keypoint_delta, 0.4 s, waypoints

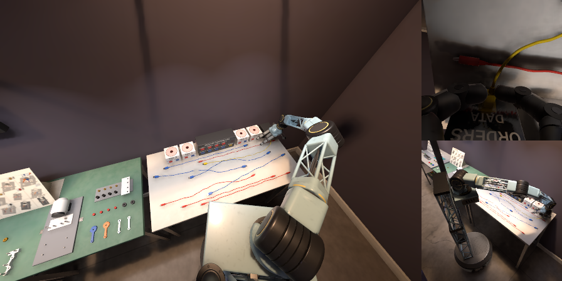R 543 1058 838, -12 98 15, -90 -4 -44, 9, tips 0 -18 158, 30 125 157, 0 14 161, -30 126 156. Base. Head 6 53. Camera 1992, 0 80 61, 100 0 0

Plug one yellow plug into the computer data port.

R501501497505499506493499499t500495500i500500500m500505499r500500500
